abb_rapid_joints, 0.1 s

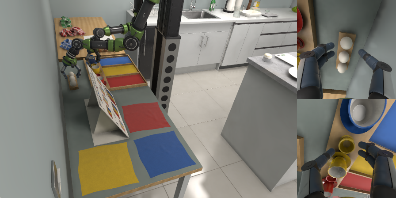R joints -13 -12 100 16 -51 154, 436 -113 882, 0 0 -100, -84 -54 0, 57, tips 0 -38 145, 12 37 147, -12 37 146. L joints -16 13 75 -21 -53 -146, 597 103 898, 0 0 -100, 98 17 0, 59, tips 0 39 146, 12 -38 147, -12 -37 147. Torso joints 784. Base. Camera 504 1455 1685, -27 -76 -60, -96 28 8
T_ROB_R: MoveAbsJ [-13.3,-11.8,100.5,16.0,-51.3,154.5], vmax, fine, tool0;
T_ROB_R: g_MoveTo 57.3;
T_ROB_R: Set_thumb [0.0,-37.7,145.2];
T_ROB_R: Set_index [11.5,36.8,146.6];
T_ROB_R: Set_middle [-11.5,36.6,146.5];
T_ROB_L: MoveAbsJ [-16.4,13.3,75.0,-21.2,-53.2,-146.3], vmax, fine, tool0;
T_ROB_L: g_MoveTo 59.2;
T_ROB_L: Set_thumb [0.0,38.8,145.5];
T_ROB_L: Set_index [11.5,-37.7,146.7];
T_ROB_L: Set_middle [-11.5,-37.4,146.8];
Set_torso [784.2];
Set_base [0.0,0.0,0.0];

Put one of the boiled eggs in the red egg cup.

T_ROB_R: MoveAbsJ [-12.9,-10.9,105.8,15.5,-57.5,155.5], vmax, fine, tool0;
T_ROB_R: g_MoveTo 60.0;
T_ROB_R: Set_thumb [0.0,-39.7,145.2];
T_ROB_R: Set_index [11.5,38.8,146.6];
T_ROB_R: Set_middle [-11.5,38.6,146.5];
T_ROB_L: g_MoveTo 59.8;
T_ROB_L: Set_thumb [0.0,39.0,145.6];
T_ROB_L: Set_index [11.5,-37.6,146.8];
T_ROB_L: Set_middle [-11.5,-38.3,146.9];
Set_base [0.1,0.0,0.0];
